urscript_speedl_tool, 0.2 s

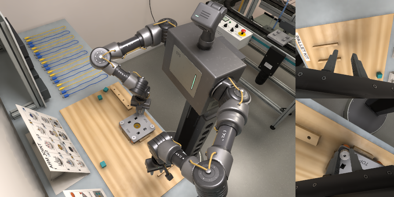R 33 1183 823, 0 100 0, 98 0 -20, 25. L 114 1094 420, 0 100 0, -96 0 -28, 35. Base. Camera 1250, 5 79 62, 100 -7 0

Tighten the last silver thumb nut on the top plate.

speedl(in_tool([0.000, 0.005, -0.005, 0.00, 0.00, -0.39]), a=5) # right
rq_move(173) # right
speedl(in_tool([0.000, 0.000, 0.000, 0.00, 0.00, 0.00]), a=5) # left
rq_move(173) # left
set_base([0.000, 0.000, 0.00])
